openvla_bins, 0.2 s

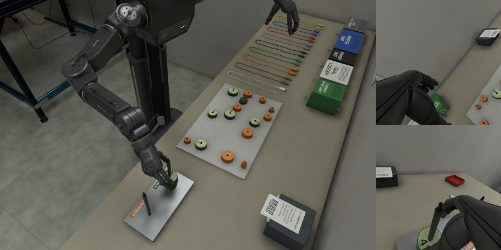R -62 148 818, 46 54 70, 15 74 -66, 65, tips 13 0 105, 20 79 105, 6 78 105, -8 34 54, -18 33 50. L 328 -353 929, 0 66 75, -71 -52 47, 81, tips 13 10 103, 18 -89 104, 3 -90 105, -11 -90 102, -24 -88 86. Base. Camera 828, 0 -67 -75

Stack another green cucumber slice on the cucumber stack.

129 103 102 128 128 128 209 128 128 128 128 128 128 128 128 128 128 128 128 128 128 128 128 128 128 128 128 128 255 128 128 128 128 128 128 128 128 128 128 128 128 128 128 128 128 128 128
